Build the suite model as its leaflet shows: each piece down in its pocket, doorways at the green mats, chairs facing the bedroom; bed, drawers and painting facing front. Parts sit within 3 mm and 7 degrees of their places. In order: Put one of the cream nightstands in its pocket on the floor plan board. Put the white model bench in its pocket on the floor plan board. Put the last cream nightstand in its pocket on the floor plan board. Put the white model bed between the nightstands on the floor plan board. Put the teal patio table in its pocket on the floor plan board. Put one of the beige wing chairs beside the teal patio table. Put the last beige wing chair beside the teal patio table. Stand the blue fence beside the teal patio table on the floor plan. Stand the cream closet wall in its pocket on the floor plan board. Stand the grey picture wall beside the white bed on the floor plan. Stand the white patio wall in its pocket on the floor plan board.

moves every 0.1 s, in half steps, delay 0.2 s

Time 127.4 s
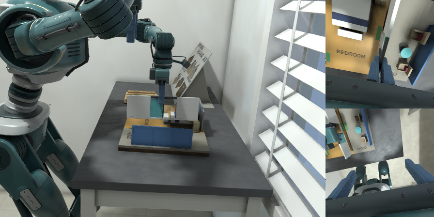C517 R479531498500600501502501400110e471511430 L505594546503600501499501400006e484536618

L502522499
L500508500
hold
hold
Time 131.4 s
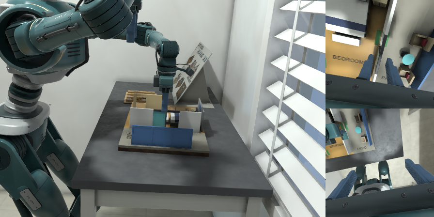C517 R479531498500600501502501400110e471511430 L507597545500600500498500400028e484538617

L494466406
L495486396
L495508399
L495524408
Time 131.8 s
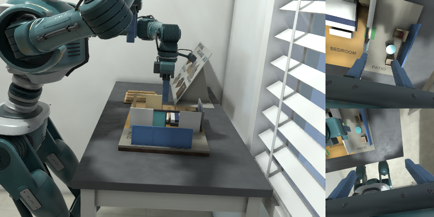C517 R479531498500600501502501400110e471511431 L507584532500600501498501400058e487532604

L497540433
L499550458
L500550481
L500544493498500501500
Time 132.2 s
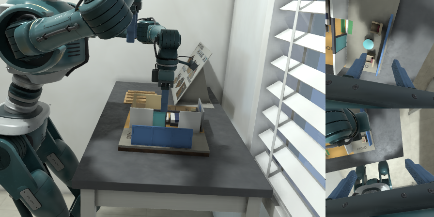C517 R479531498500600501502501400110e471511431 L506588512500600501498501400058e488534585

L502526499
L500508500
hold
hold
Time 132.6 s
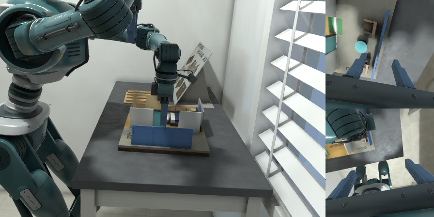C517 R479531498500600501502501400110e471511431 L506597510499600500498500400058e488539582

L500514500
L500532500
L500542500
L500542500
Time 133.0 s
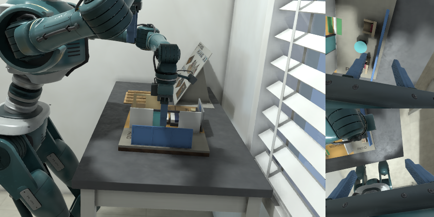C517 R479531498500600501502501400110e471511430 L506598510500600500498500400058e488539582

L500536500
L500528500
L500516500
hold
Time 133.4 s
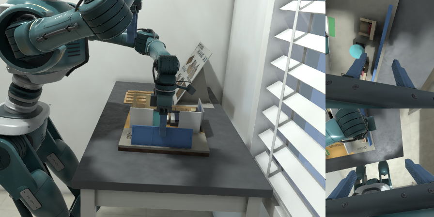C517 R479531498500600501502501400110e471511430 L506607510499600500498500400058e487543582

hold
L500500500500500500460
L500500500500500500460
L500500500500500500460
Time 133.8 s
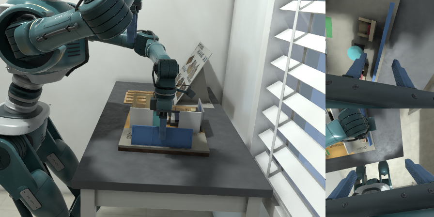C517 R479531498500600501502501400110e471511430 L506609510500600500498500400058e487544582

L500500500500500500460
L500500500500500500464
hold
hold
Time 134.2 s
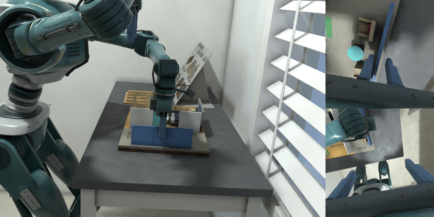C517 R479531498500600501502501400110e471511430 L506609510500600500498500400023e487544582

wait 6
L500502500
hold
hold
L500502500500500500515
L500500500500500500504
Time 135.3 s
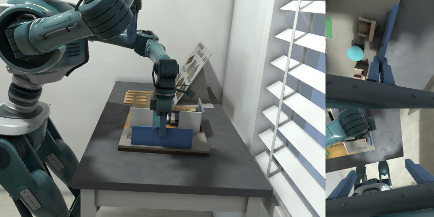C517 R479531498500600501502501400110e471511430 L506609510500600500498500400005e487544582

hold
hold
hold
hold
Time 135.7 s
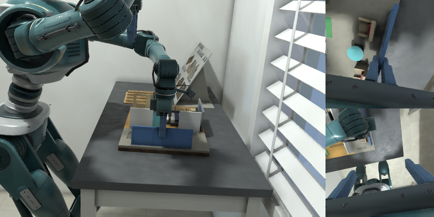C517 R479531498500600501502501400110e471511430 L506609510499600500498500400009e487544582

hold
L500500500500500500519
hold
hold
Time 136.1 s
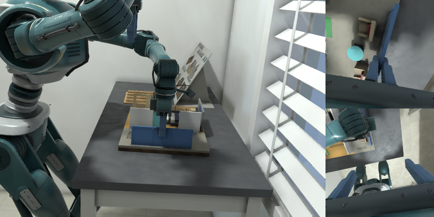C517 R479531498500600501502501400110e471511430 L506609510499600500498500400009e487544582

hold
hold
hold
L500480500
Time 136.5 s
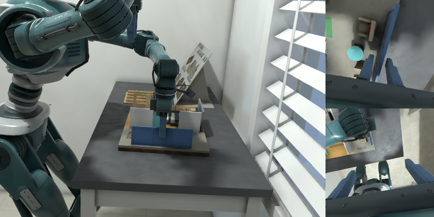C517 R479531498500600501502501400110e471511430 L506609510499600500498500400028e487544582

L500458500
L501436494
L500424486
L500416467
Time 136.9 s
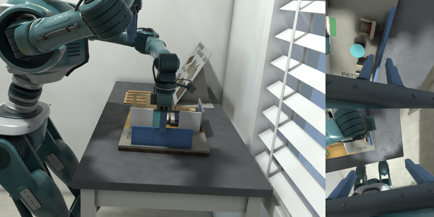C517 R479531498500600501502501400110e471511430 L506603510500600500498500400028e487542582

L499422453
L500432452
L501444457
L501456464
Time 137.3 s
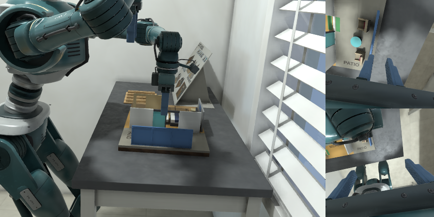C517 R479531498500600501502501400110e471511430 L506586502500600500498500400028e487533576

L500468471
L500482486
L500494496
hold
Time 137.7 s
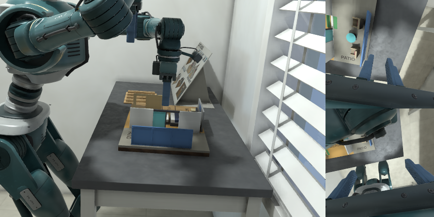C517 R479531498500600501502501400110e471511431 L506577495499600500498500400028e484528567

hold
hold
hold
hold
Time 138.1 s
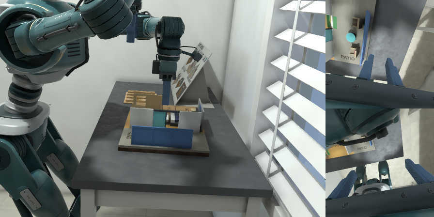C517 R479531498500600501502501400110e471511431 L506577495500600500498500400028e484527566

hold
hold
hold
hold
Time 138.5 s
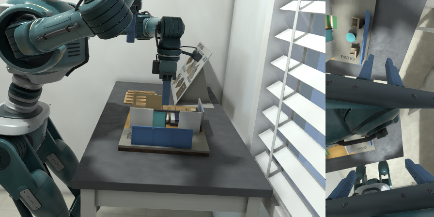C517 R479531498500600501502501400110e471511430 L506577495500600500498500400028e484527566

done
